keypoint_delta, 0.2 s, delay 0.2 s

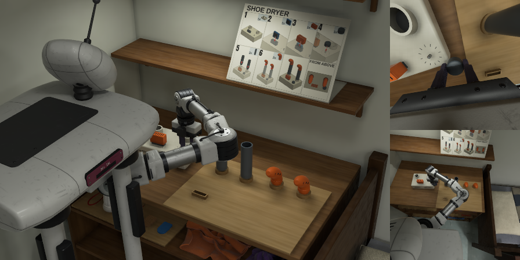R -66 1135 1790, 1 100 -2, 82 -2 -57, 37. Base. Camera 2064, -2 51 86, 100 3 0

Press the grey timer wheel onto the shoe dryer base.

R468502553531500478473501523
